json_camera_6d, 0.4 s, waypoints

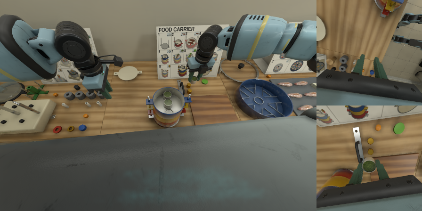R 195 -145 574, 0 50 87, 98 -15 9, 37. L -208 -53 443, 1 50 87, 10 86 -50, 27. Base. Head -6 60. Camera 560, 0 -50 -87
{"right": {"position": [0.195, -0.145, 0.574], "rotation": [-0.176, -0.854, 0.489, 0.984, -0.154, 0.087], "gripper": 0.037}, "left": {"position": [-0.208, -0.053, 0.443], "rotation": [0.995, -0.089, 0.043, 0.099, 0.863, -0.495], "gripper": 0.027}, "base": [0.000, 0.000, 0.000], "head": [-0.101, 1.051]}

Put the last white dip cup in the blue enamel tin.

{"right": {"position": [0.094, -0.126, 0.464], "rotation": [-0.067, -0.866, 0.496, 0.998, -0.061, 0.029], "gripper": 0.032}, "left": {"position": [-0.208, -0.053, 0.443], "rotation": [0.995, -0.089, 0.043, 0.099, 0.864, -0.495], "gripper": 0.027}, "base": [0.000, 0.000, 0.000], "head": [-0.099, 1.050]}
